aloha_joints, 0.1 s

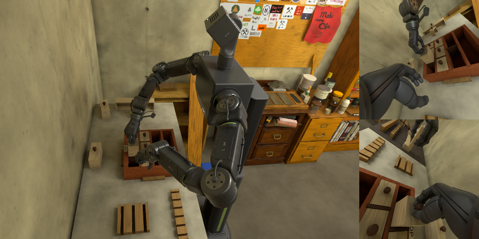R joints 51 44 -80 112 51 -48 6, 436 -63 173, 3 -4 -100, 46 89 -2, 7, tips 13 30 104, 19 48 104, 6 51 105, -9 36 47, -18 35 43. L joints 57 69 -85 129 60 -41 7, 384 158 229, 0 0 -100, -53 85 -1, 30, tips 12 -18 104, 20 -60 105, 5 -61 105, -9 -34 56, -18 -33 50. Torso joints 940. Base. Camera 431 903 1068, -18 -77 -61, -98 16 9
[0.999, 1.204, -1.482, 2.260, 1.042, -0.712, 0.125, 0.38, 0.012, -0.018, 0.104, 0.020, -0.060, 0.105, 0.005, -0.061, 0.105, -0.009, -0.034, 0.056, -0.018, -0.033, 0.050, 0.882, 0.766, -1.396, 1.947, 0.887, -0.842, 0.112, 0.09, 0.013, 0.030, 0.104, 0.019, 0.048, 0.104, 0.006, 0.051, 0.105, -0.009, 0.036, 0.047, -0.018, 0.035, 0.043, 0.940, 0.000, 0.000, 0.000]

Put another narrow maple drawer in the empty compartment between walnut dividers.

[0.999, 1.204, -1.482, 2.259, 1.042, -0.712, 0.125, 0.37, 0.012, -0.018, 0.104, 0.020, -0.060, 0.105, 0.005, -0.061, 0.105, -0.009, -0.034, 0.056, -0.018, -0.033, 0.050, 0.876, 0.764, -1.399, 1.939, 0.882, -0.836, 0.110, 0.00, 0.013, 0.042, 0.099, 0.019, 0.044, 0.102, 0.005, 0.043, 0.101, -0.009, 0.036, 0.047, -0.018, 0.035, 0.043, 0.940, 0.000, 0.000, 0.000]
